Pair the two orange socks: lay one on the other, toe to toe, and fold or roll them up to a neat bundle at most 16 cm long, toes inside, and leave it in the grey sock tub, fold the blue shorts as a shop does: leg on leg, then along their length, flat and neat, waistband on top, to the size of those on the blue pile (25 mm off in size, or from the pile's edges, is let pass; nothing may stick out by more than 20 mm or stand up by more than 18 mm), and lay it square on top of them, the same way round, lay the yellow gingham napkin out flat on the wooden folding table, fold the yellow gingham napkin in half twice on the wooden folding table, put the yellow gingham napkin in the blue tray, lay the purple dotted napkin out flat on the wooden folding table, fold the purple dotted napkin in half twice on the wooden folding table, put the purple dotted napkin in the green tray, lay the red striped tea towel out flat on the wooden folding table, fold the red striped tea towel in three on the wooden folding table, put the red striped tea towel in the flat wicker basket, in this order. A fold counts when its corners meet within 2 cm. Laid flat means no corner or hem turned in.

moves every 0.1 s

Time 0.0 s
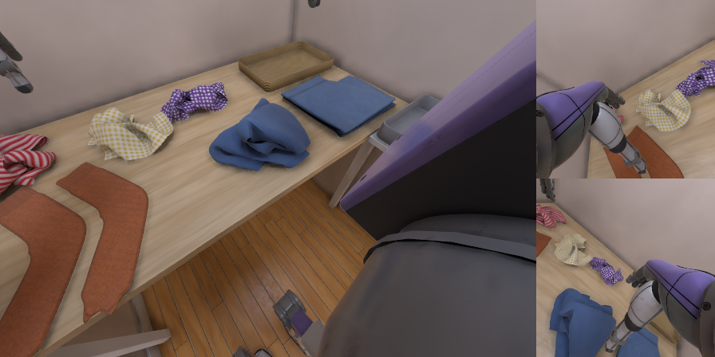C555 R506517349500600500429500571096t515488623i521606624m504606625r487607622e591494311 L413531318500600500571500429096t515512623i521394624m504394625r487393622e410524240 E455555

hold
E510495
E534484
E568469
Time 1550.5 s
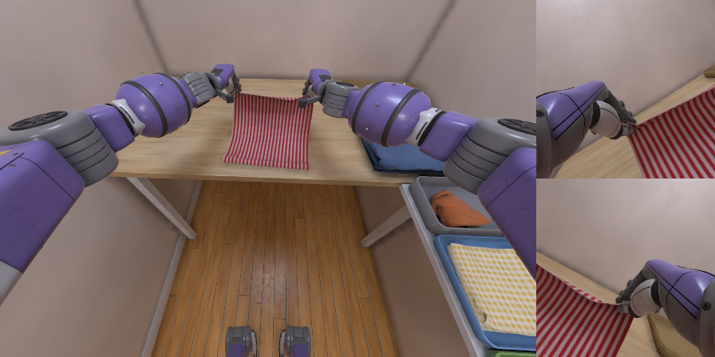C554 R533589402487582556502444583000t516541625i525551626m504548626r490543556e582549294 L472589409521582553485556419000t515459625i526450626m509448627r490457555e428549297 E500554

R499503491498500500500e506497498 L499503491498500500500
R498504489e507497498 L499505489498500500500e489499496
R499505488499500500500 L498507488
R499508488 L499508488
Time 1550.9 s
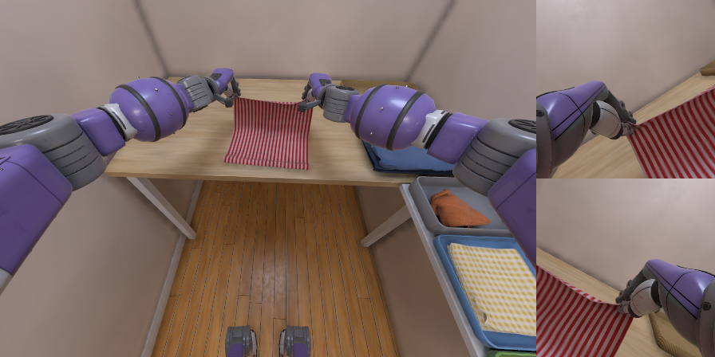C554 R533591398487583554502445584000t516541625i525551626m504548626r490543556e584549293 L472591404521583551485554418000t515459625i526450626m509448627r490457555e424550295 E500554

R498509489501500500500 L499509489
R498509490 L499508490501500500500
R499509489502500500500 L498509489502500500500
R499509488503500500500 L499509489503500500500
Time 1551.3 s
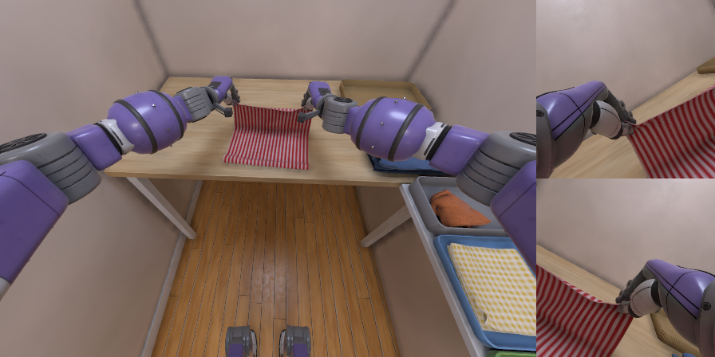C554 R532594393487582556502444583000t516541625i525551626m504548626r490543556e587552290 L471594400520583552485556418000t515459625i526450626m509448627r490457555e420555291 E500554

R498509488503500500500 L499509489503500500500
R499509489502500499500 L499509489503500499500
R499508489502500499500 L499508489
R499508489503500500500 L499509488502500500500
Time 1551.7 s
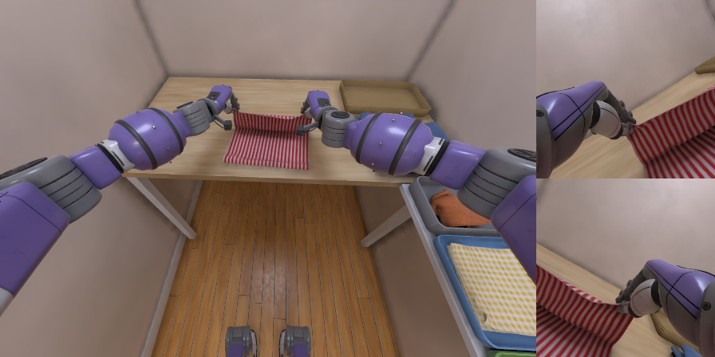C554 R532598388488580559501441581000t516541625i525551626m504548626r490543556e589557287 L471598395521581555485559420000t515459625i526450626m509448627r490457555e418562286 E500554

R499509489503500500500 L499508489503500500500
R498510489503500500500e503507494 L499509489503500499500
R499509489503500500500 L499509489503500499500
R499509489503500500500 L498510488504500500500
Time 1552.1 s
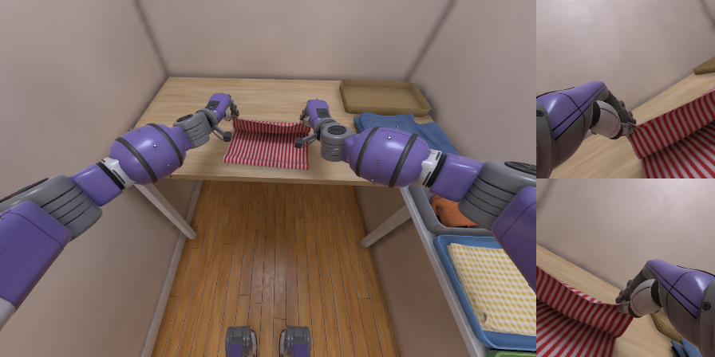C554 R531602383487577562501437578000t516541625i525551626m504548626r490543556e590560284 L470602390521578559486562423000t515459625i526450626m509448627r490457555e416568281 E500554

R499509489503500499500 L499509489504500500500
R498509489504500499500 L499509490504500499500
R498510489504500500500 L500509489504500499500
R499510489504500500500 L499510489504500500500
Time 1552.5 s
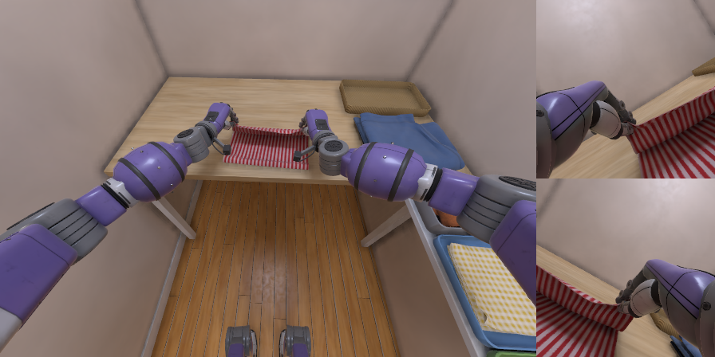C554 R531605379488574566501433574000t516541625i525551626m504548626r490543556e591565281 L470605385522574563486567427000t515459625i526450626m509448627r490457555e416576274 E500554

R499509490504500499500 L499508490504500499500
R499509490504500500500 L498509489504500499500
R498509489504500500500 L499510489504500500500
R499510489503500499500 L499510489504500500500e505515484
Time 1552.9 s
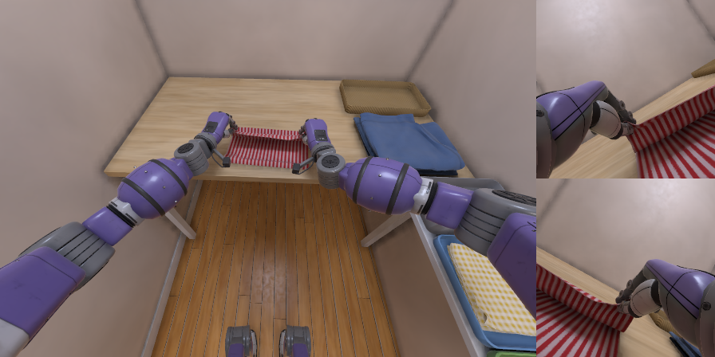C554 R530609374489570571500429570000t516541625i525551626m504548626r490543556e591569277 L469609381522570567486571431000t515459625i526450626m509448627r490457555e419584267 E500554

R499509489503500499500 L499508489504500499500e506515484
R499510489504500500500 L499509489504500499500e510517481
R499509489504500500500 L499509489504500499500e515519480
R498509489504500500500 L498509489503500500500e517518480
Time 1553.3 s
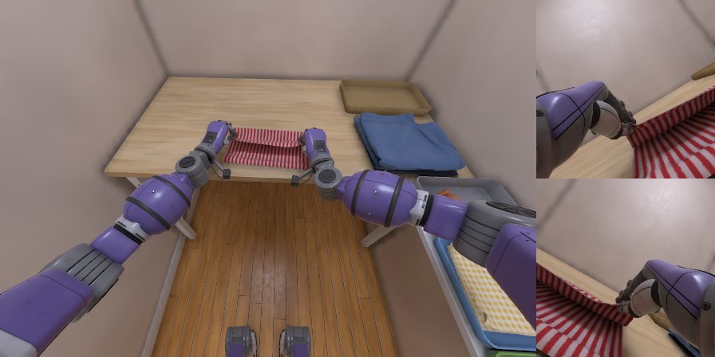C554 R530613370489566574500425567000t516541625i525551626m504547626r490543556e591572275 L469612376523566571487575435000t515459625i526450626m509448627r490457555e422590260 E500554

R498507491503500500500 L499508491503500500500e516515483
R499505494502500500500 L499505494e513511488
R500503497 L500504496e508506493
Le503502497
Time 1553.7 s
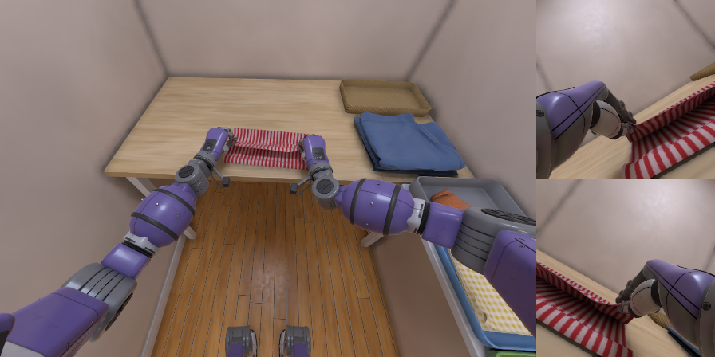C554 R529615367489564576500423564000t516541625i525551626m504547626r490543556e590574273 L468615373523564573487576437000t515459625i526450626m509448627r490457555e427595254 E500554

hold
hold
R500500500
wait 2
R500501499 L499500499
R500502497 L499501497
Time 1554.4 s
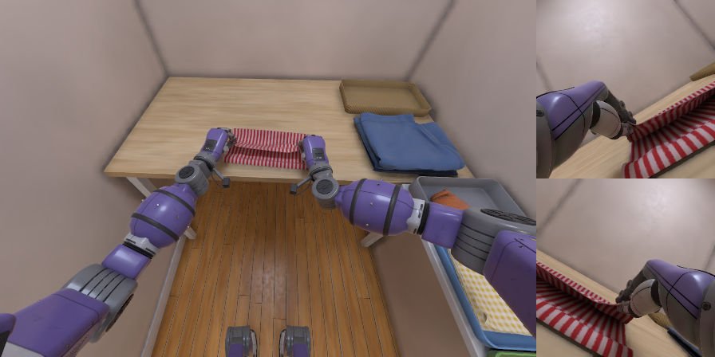C554 R529615367489564576500423564000t516541625i525551626m504547626r490543556e590574273 L468615373523564573487576437000t515459625i526450626m509448627r490457555e428595254 E500554

R500503495 L499503495
R499503494 L499504494
R499503493 L500504493
R499504493 L499503494
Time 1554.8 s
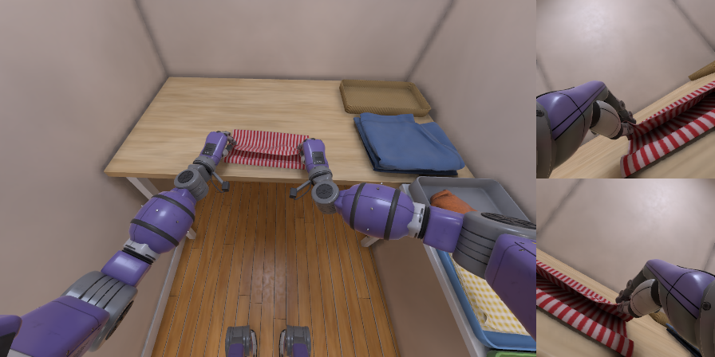C554 R529617364489564576500423564000t516541625i525551626m504547626r490543556e591575272 L468617371523564573487576437000t515459625i526450626m509448627r490457555e428596251 E500554

R499504493 L499504494
R499503493e501500500 L499504493
R499503493 L499503493
R499503494 L499503494
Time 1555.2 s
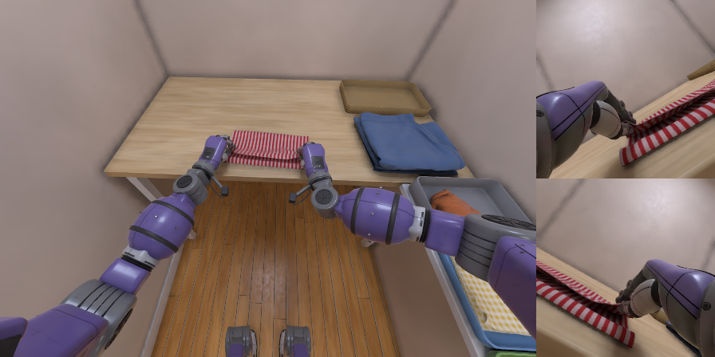C554 R529618361489564576500423564000t516541625i525551626m504547626r490543556e591575271 L467618368523564573487576437000t515459625i526450626m509448627r490457555e428597248 E500554

R500503494 L499502495
R500502496 L500502496
R500501498
hold
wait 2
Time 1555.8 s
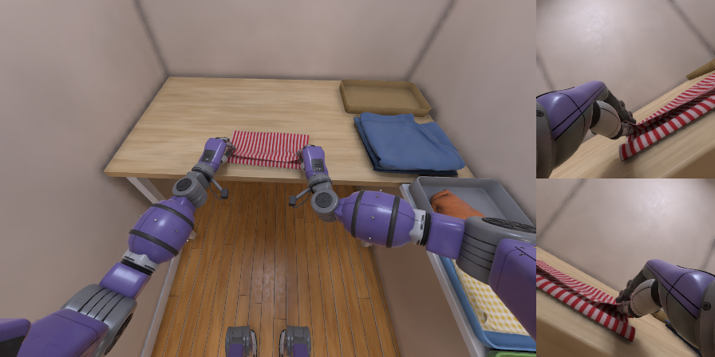C554 R529619360489564576500423564000t516541625i525551626m504547626r490543556e592576270 L467619366523564573487576437000t515459625i526450626m509448627r490457555e429598246 E500554

R500498502t501519493i497491496m501492495 L500498501t502482493i496509497m497510494
R500496503t500507497i499503500m502501498r500499503 L500496502t501494497i498498500m498501497r500502503
R500495504t499487499i500515500m502518500r500497506 L501495504t500513500i499483501m499485499r500503506
R500495504t499476500i501522500m501527500r500499507 L501496504t500523500i499478501m499478500r500501506
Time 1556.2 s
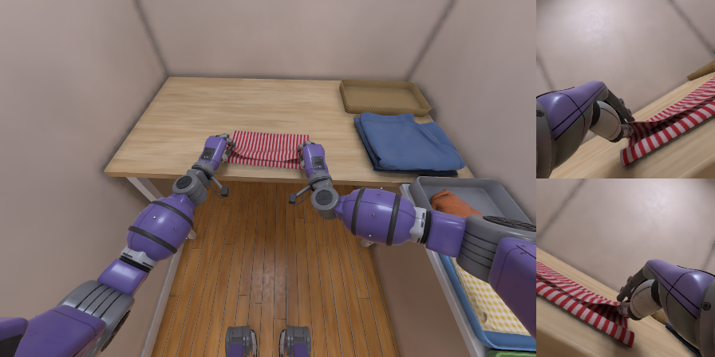C554 R529617361489564576500423564009t516536624i525561626m506559626r490541561e592576270 L468617368523564573487576437010t515465624i524440626m508439625r490459560e427597248 E500554

R500496504t499474500i500519499m501524499r500499506 L500495504t500524500i500479499m499479500r500502507
R500496504t500486500i499512499m500513499r500500504 L500495503t500514500i499487499r500501505
R500496504 L501495503t500505500
R500496503i499502500 L501496503t500501500i500498500
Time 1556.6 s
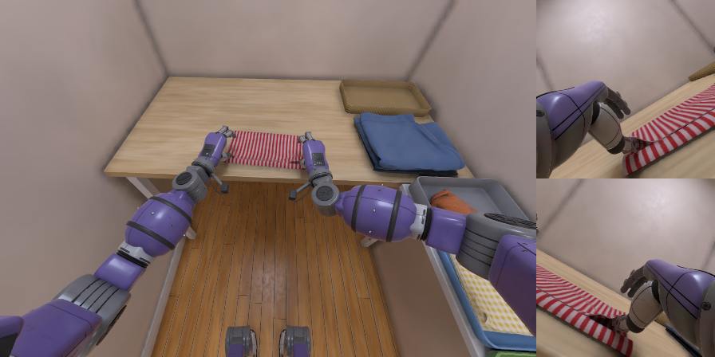C554 R529615363489564576500423564046t515516624i524577625m506577625r490541566e592575271 L468615369523564573487576437046t515484625i524423626m507423625r490460566e426596250 E500554

R500497502 L501497503
Rt500501500 L500499501
hold
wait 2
R501500498 L499500499
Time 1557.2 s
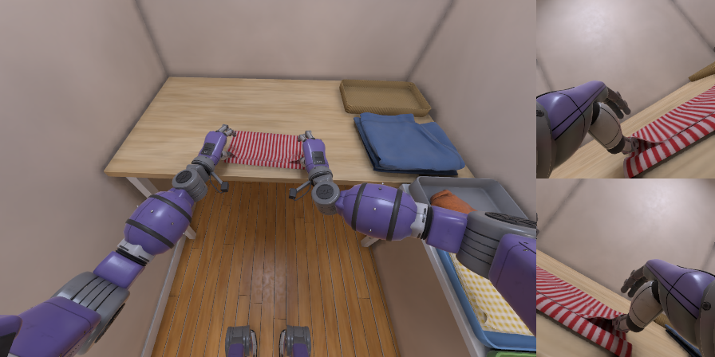C554 R529615363489564576500423564045t515517624i524577625m506577625r490541566e592575271 L468615369523564573487576437046t515483624i524423626m507423625r490460566e425595251 E500554

R502500496 L498500497
R502500495 L497499495
R502499493 L496499494
R502499492 L495499493
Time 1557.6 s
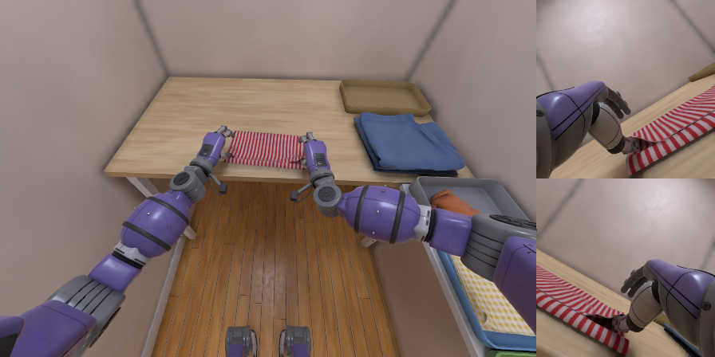C554 R529615361489564576500423564045t515517624i524577625m506577625r490541566e593574270 L467614367523564573487576437046t515483624i524423626m507423625r490460566e423595249 E500554

R503499492 L495499493e494499493
R503498492 L495500493e494499493
R503499492 L495499493e494499493
R503499491 L495499492e493499493
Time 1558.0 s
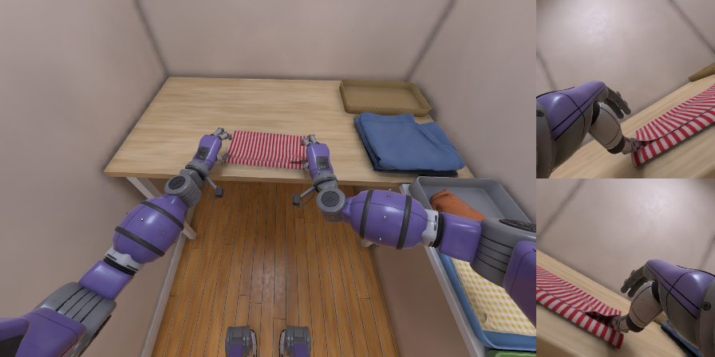C554 R531614357489564576500423564045t515517624i524577625m506577625r490541566e596574268 L464614364523564573487576437046t515483624i524423626m507423625r490460566e421595246 E500554

R503498491 L495499492e492499493
R504499490 L495498492e493499492
R503499490 L495498491e493498492
R503496490 L494496491e491497492
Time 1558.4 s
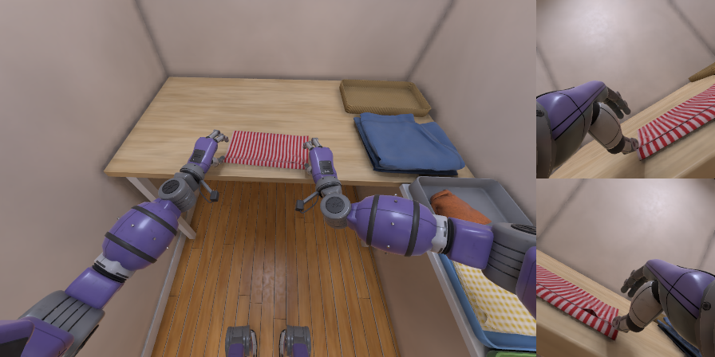C554 R532613353489564576500423564045t515517624i524577625m506577625r490541566e598573266 L462613361523564573487576437046t515483624i524423626m507423625r490460566e417594243 E500554

R504494489 L494495490e489496492
R503491488 L493491489e485493493
R503489488 L494489488e483491493
R503490490 L495489490e485492495
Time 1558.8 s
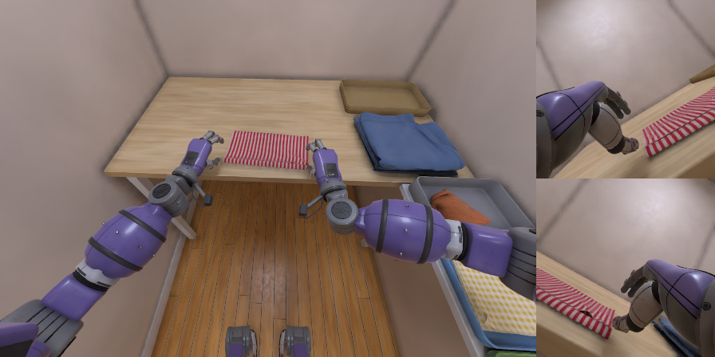C554 R534610348489564576500423564045t515517624i524577625m506577625r490541566e602572263 L459610356523564573487576437046t515483624i524423626m507423625r490460566e411591240 E500554

R503492493 L496492493e489494496
R501496496 L498496497e494496498
Le498498500
L500500500
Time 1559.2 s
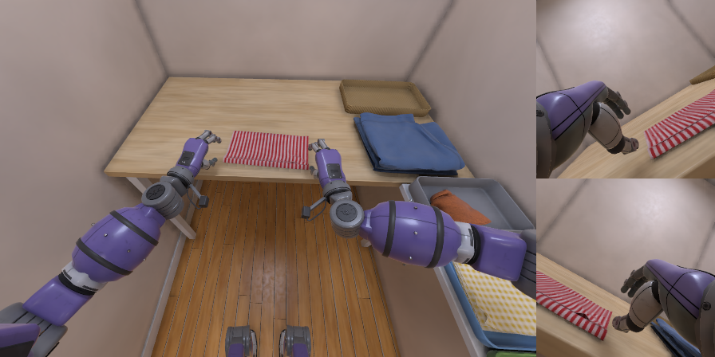C554 R534608346489564576500423564045t515517624i524577625m506577625r490541566e604570262 L459608354523564573487576437046t515483624i524423626m507423625r490460566e408590239 E500554

R500500500
R500500501 L500500500
R499500504498501499500 L502499504499501501500
R498499508496501498500 L504499508497503502500
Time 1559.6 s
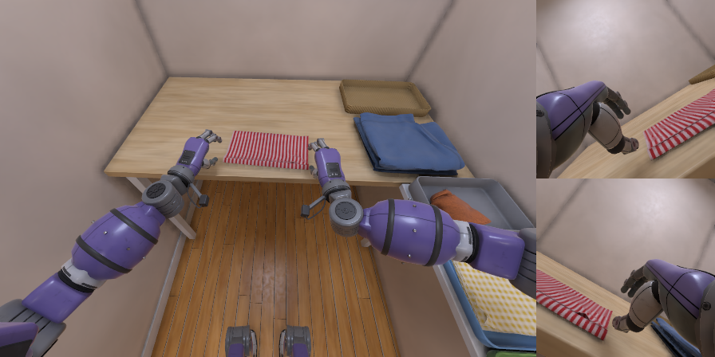C554 R534608347490565575500424566045t515517624i524577625m506577625r490541566e603570263 L459608355523565572486576436046t515483624i524423626m507423625r490460566e408589240 E500554

R496499514494502497500e494496513 L506500513494504503500
R495500518492503497500e491495517 L507500517492506505500
R495500519491503497500e490496518 L507500518492506505500
R495499518490503497500e490496517 L507500517492506505500
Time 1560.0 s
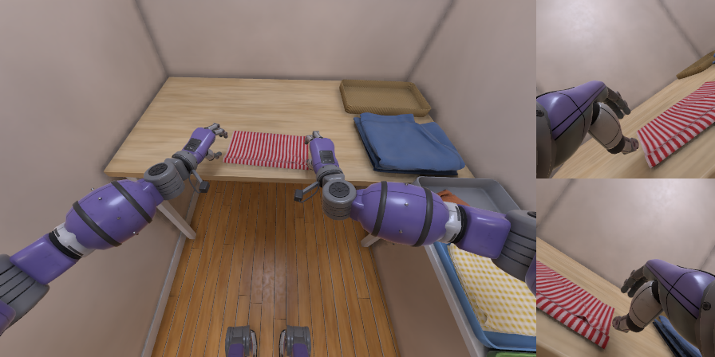C554 R532608354496574567499433574045t515517624i524577625m506577625r490541566e600569269 L462608362524574563476567430046t515483624i524423626m507423625r490460566e401578253 E500554

R494500517491503497500e489496517 L508501516492505505500
R494501517492502498500 L508501517492504504500
R495504517492501499500 L510504516493503503500
R494505517493501500500 L511505515494502503500
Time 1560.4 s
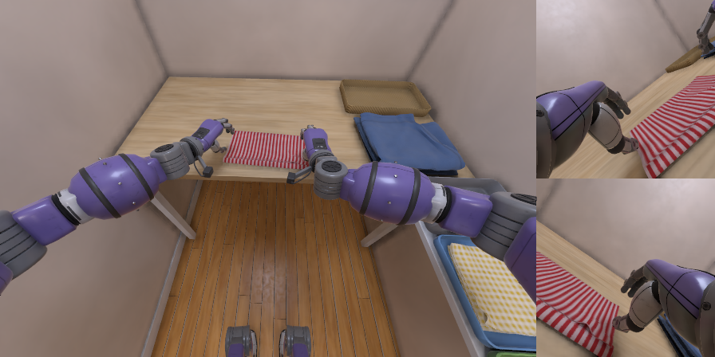C554 R530609361500582558500442582045t515517624i524577625m506577625r490541566e595567275 L466610368523581553468558425046t515483624i524423626m507423625r490460566e401569267 E500554

R494506515494501500500 L511506514494502503500
R494506515494501500500 L510506514494502503500
R494507515494501500500 L510506513494501503500
R495508515495500500500 L510507513495501502500
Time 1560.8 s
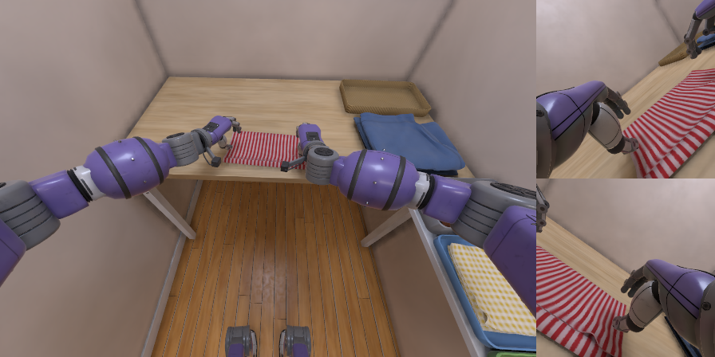C554 R527613367501587550501450587045t515517624i524577625m506577625r490541566e589567280 L471613374520587546465550421046t515483624i524423626m507423625r490460566e405563276 E500554

R496509513496500500500 L508509512496501502500
R497511510497500500500e490499507 L506511510
R498511508e491500505 L504510507499500500500
R498508505 L502509504499500500500
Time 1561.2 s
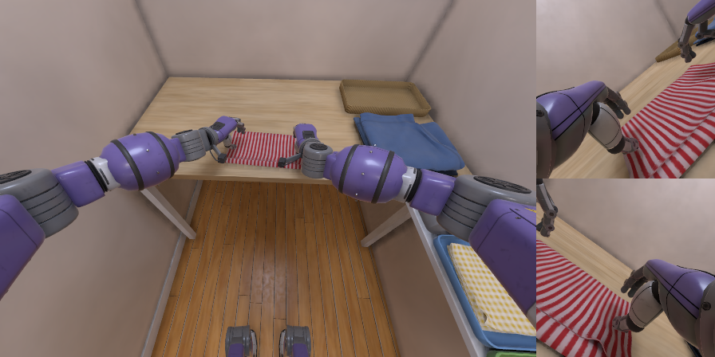C554 R526617372501588547501453588045t515517624i524577625m506577625r490541566e585567283 L473617378520588543463547420046t515483624i524423626m507423625r490460566e411562281 E500554

R499505502 L502506502
hold
hold
hold
R500502500 L500502500
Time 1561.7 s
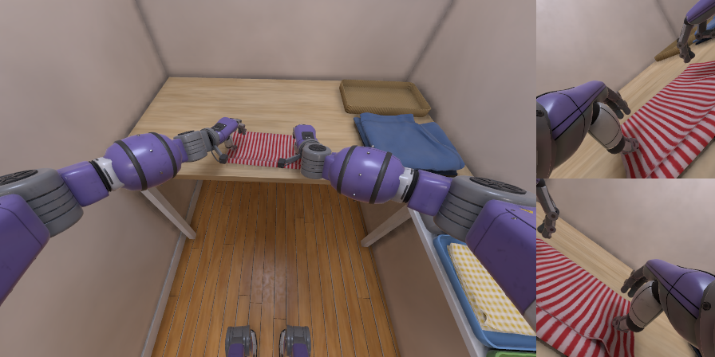C554 R526618372501588547501453588045t515517624i524577625m506577625r490541566e584568283 L473618378520588542463547420046t515483624i524423626m507423625r490460566e412563282 E500554

R500504500 L500503500
R500505500 L500504500
R500505500 L500504500
R500504500 L500504500
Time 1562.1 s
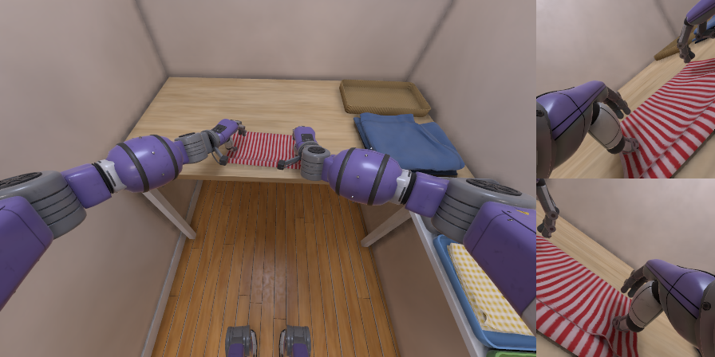C554 R526620372501588547501453588045t515517624i524577625m506577625r490541566e584569283 L473620378520588542463547420046t515483624i524423626m507423625r490460566e413564282 E500554

R500504500 L500504500
R500505500 L500505500
R501506500t500499500 L500506500
R501506501t500497500
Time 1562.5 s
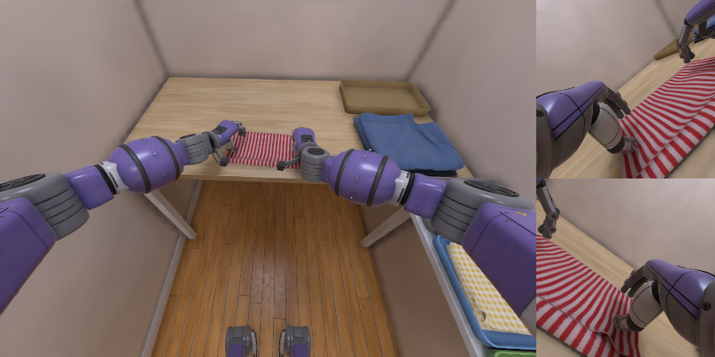C554 R526621372500588547501453588042t515520624i524577625m506577625r490541566e583569283 L473621378520588543463547420043t514481624i524423626m507423625r490460566e413565282 E500554

L499505501
Rt500495501 Lt501504501
Rt500494501
Rt500493501 Lt501505501
Lt501506501
R501505498t500492501 L500504498
R501505496 L499504494t501507500
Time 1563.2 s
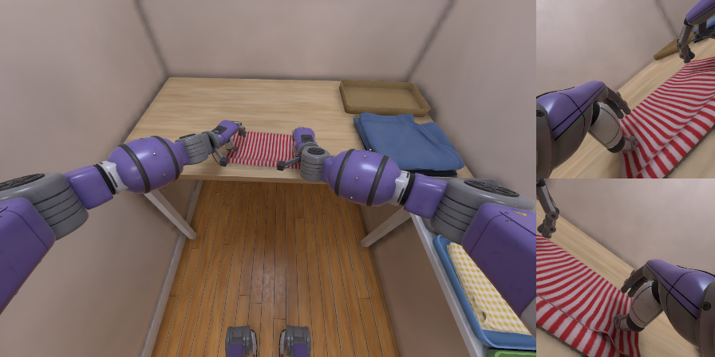C554 R526621372500588547501453588041t515521624i524577625m506577625r490541566e583569283 L473621378520588542463547420042t515480624i524423626m507423625r490460566e413565282 E500554

R500504494t500490501 L499504491
R500504492t500488501 L499504490t501509501
R500504492t500487501 L499503491t501510501
R500504492 L499504491t501510501
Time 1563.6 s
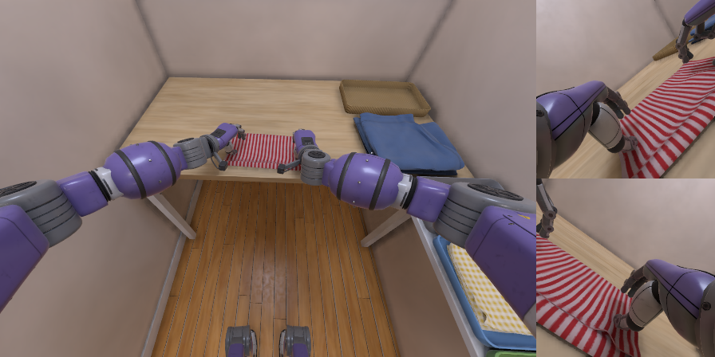C554 R526621369500588547501453588041t516521624i524577625m506577625r490541566e585570282 L473621374520588543463547420042t515480624i524423626m507423625r490460566e411566279 E500554

R500505492t499486501 L499504491t501511501
R500505492 L499504490
R500505492t499486501 L499504490t501512501
R500505493t499486501e503500499 L499505490t501512500
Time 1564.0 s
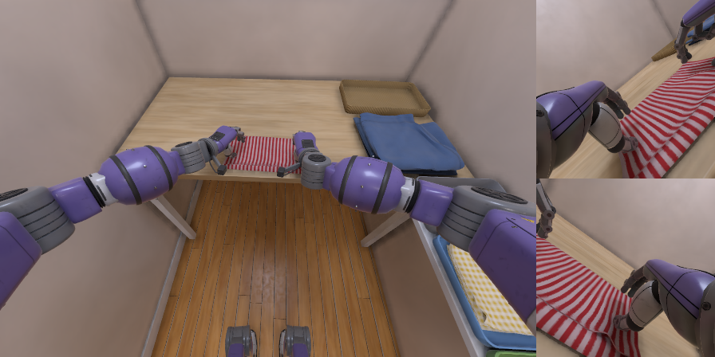C554 R526621366500588548501452588043t515519624i524577625m506577625r490541566e586570281 L473621371520588543463547420044t515481624i524423626m507423625r490460566e408567276 E500554

R501505493t499486500e503499499 L499505490e495502494
R501505492t499485500 L500505490e495501495
L499505494t501512501
hold
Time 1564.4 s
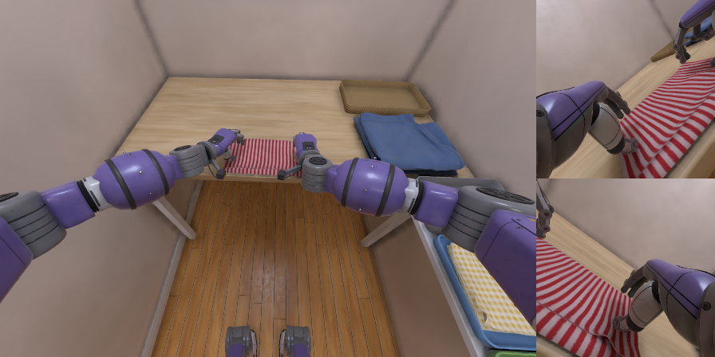C554 R526620364500588548501452588045t515517624i524577625m506577625r490541566e587570280 L473620367520588543463547420045t515483624i524423626m507423625r490460566e406567275 E500554

hold
R500506495t500486500 L499505495t502512500
R500506492 L499505492
R500506490 L499505490
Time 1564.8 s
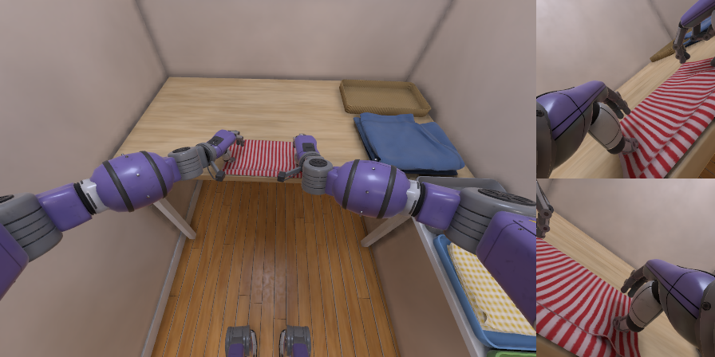C554 R526620362500588547501453588045t515517624i524577625m506577625r490541566e588570280 L472620365520588543463547420046t515483624i524423626m507423625r490460566e405567274 E500554

R500506491 L499505490
R499506491 L499506489
R499506490 L499506489
R499507489 L499505490
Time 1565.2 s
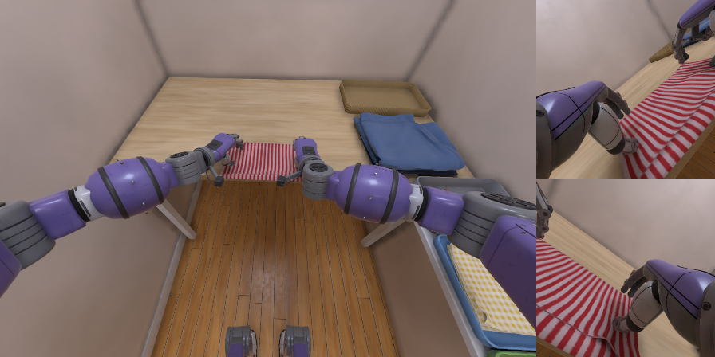C554 R525620359500588548501452588045t515517624i524577625m506577625r490541566e589570278 L472620361520588543463547420045t515483624i524423626m507423625r490460566e403568271 E500554

R500507490 L499505490t501512501
R500507490 L499505490
R500507490 L499505490
R500506490 L499506490
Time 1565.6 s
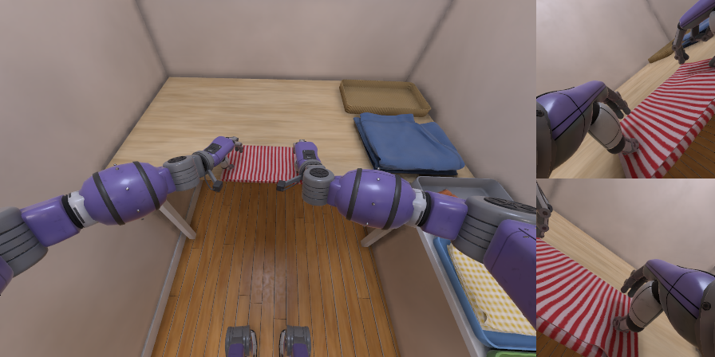C554 R525620355500588548501452588045t515517624i524577625m506577625r490541566e590571277 L472620358520588543463547420046t515483624i524423626m507423625r490460566e402568268 E500554

R500506491 L499506490
R500506494 L499506493
hold
hold
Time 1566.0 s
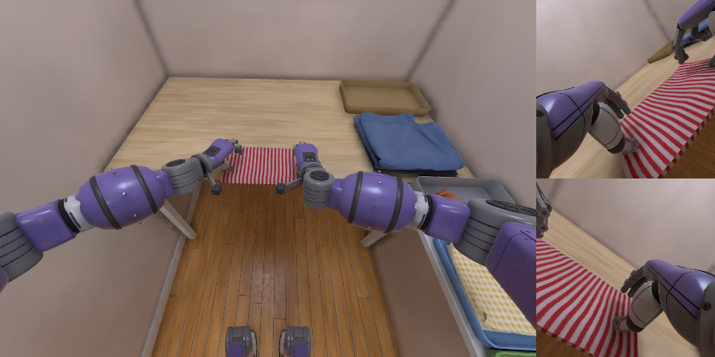C554 R525620354500588548501452588045t515517624i524577625m506577625r490541566e591572276 L472620356520588543463547420045t515483624i524423626m507423625r490460566e400568267 E500554

hold
hold
hold
hold
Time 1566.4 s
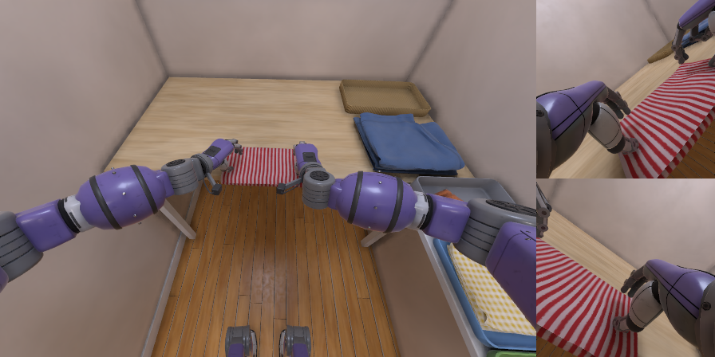C554 R525620354500588547501453588045t515517624i524577625m506577625r490541566e591572276 L472620356520588543463547420045t515483624i524423626m507423625r490460566e400568267 E500554

hold
hold
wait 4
R500502499 L500502499
R500498499e501496502 L500498499
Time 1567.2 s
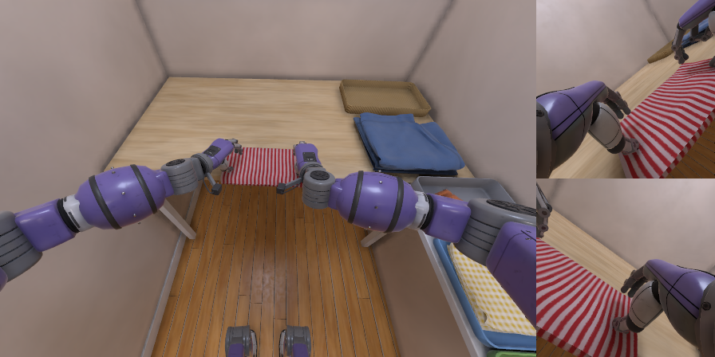C554 R525620353500588547501453588048t515514625i524577625m506577625r490541566e591571275 L472620355520588542463547420048t515486625i524423626m507423625r490460566e400568267 E500554

R500494499e502495503 L500494499
R500492499t500493500e502496502 L500492499
R500490500t500499500e502496501 L500490500t500502500
R501490501t500508500e502495501 L500490501t499493500
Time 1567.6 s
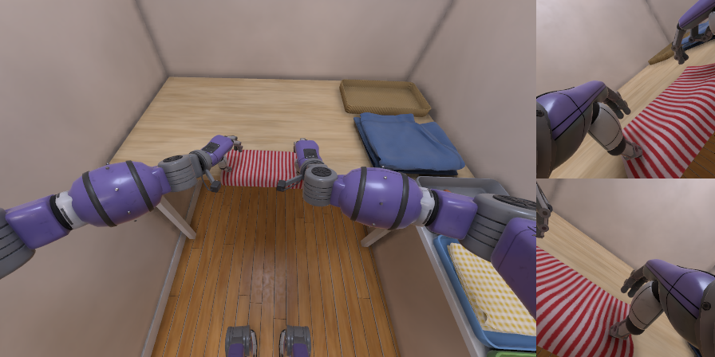C554 R525616353500588547501453588057t515505625i524577625m506577625r490541566e592570276 L472616355520588543463547420056t516494625i524423626m507423625r490460566e399566267 E500554

R501495500t500511500 L500495500t499490500
Rt500510500 L500498500
Lt500495500
R500500500 L500500500
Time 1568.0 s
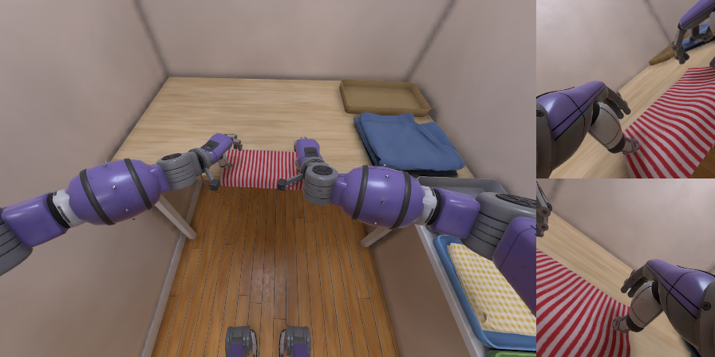C554 R525615353501588547501453588046t515516625i524577625m506577625r490541566e592569276 L472615355520588543463547420046t515484625i524423626m507423625r490460566e399565267 E500554

hold
hold
hold
hold
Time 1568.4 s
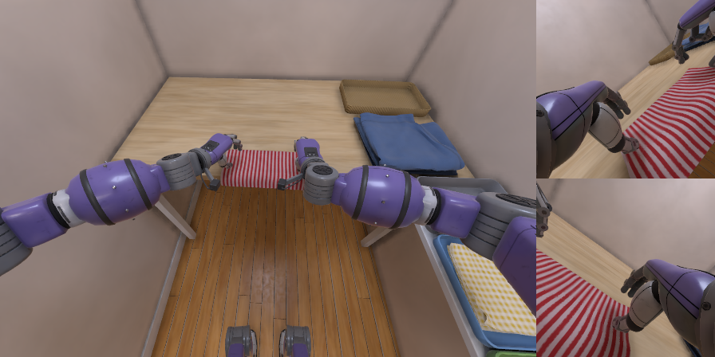C554 R525615353501588547501453588045t515517625i524577625m506577625r490541566e592569276 L472615355520588543463547420046t515483625i524423626m507423625r490460566e399565267 E500554

hold
R500499496502501500500t500494500i500506500m500506500 L500499495502500499500t500505500i500495500m500495500
R499497491504502500500t500488500i500511500m500512500 L499497490504501498500t500511500i500489500m500489500
R499495485506503499500t500484500i500515500m500516500 L498495485506502497500t500516500i500485500m500485500
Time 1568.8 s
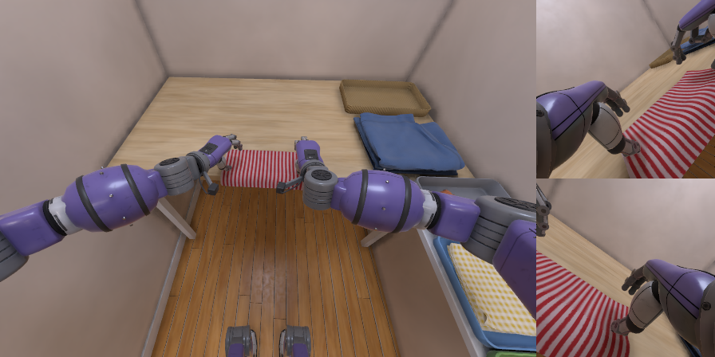C554 R525614351502586551502449586063t515508625i524586626m506586625r490541566e592570275 L472614353522586546463551422061t515491625i524415626m507415625r490460566e398567264 E500554

R499493482508504499500t500483500i500517500m500517500 L498493481507502497500t500517500i500483500m500484500
R500493480509505499500t500488499 L498493478508502496500t500513499i500488499m500488499
R500494479509505499500t500494499e498510493 L498493479508502495500m500493500e493511472
R499497479510505499500e495511494 L497496479509502495500e496515469
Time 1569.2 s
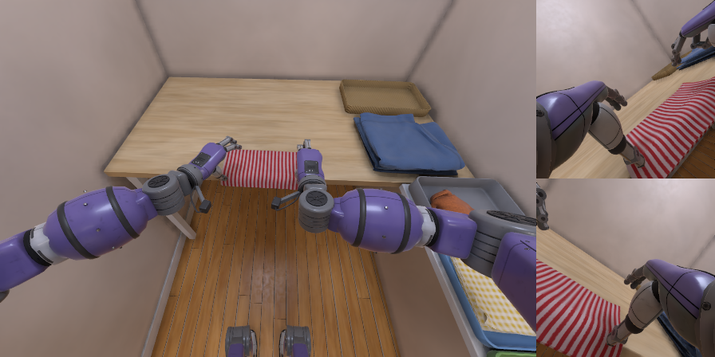C554 R525611342506579561507438578091t515494624i524600626m506600625r490541566e592574272 L471610344528579555465561430091t515506624i524400625m507400625r490460566e394571253 E500554

R498500480511506498500e492514493 L496499480510502495500e502522462
R498503480512506498500 L495503480511503494500e512531453
R498507481511506499500 L495506482511503494500
R498512485509505499500 L494513485508502496500
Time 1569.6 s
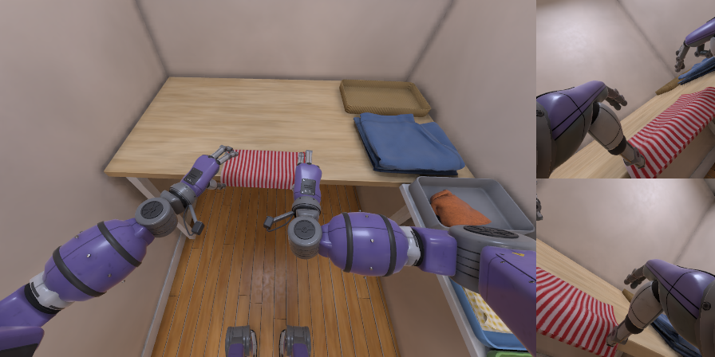C554 R525612334513568572513426567092t515494624i524600626m506600625r490541566e589580268 L470611336537567564467574442092t515507624i524400625m507400626r490460566e399583235 E500554

R498515490507503499500 L493518490505501498500
R500518495 L495521495503500499500
R500521498 L497524498
R500522500 L500523499
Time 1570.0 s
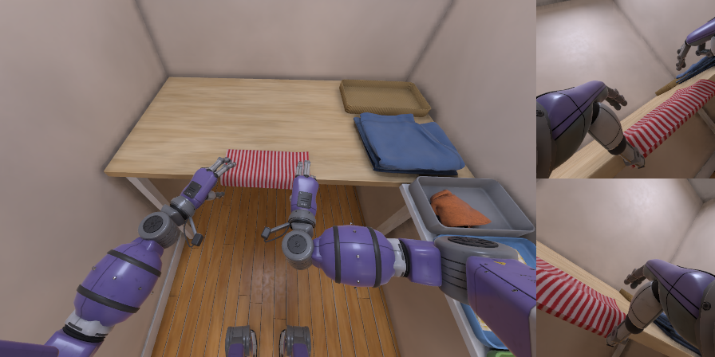C554 R525620332515564575513423563092t515494624i524600626m506600625r490541566e585585265 L468620334538564567468577445092t515507624i524400625m507400626r490460566e418596221 E500554

R500521501e493505500 L501521501
R500519505e493503502 L501519505e524510501
R501517509e493503502 L502517509
R502514511e494502502 L504513511
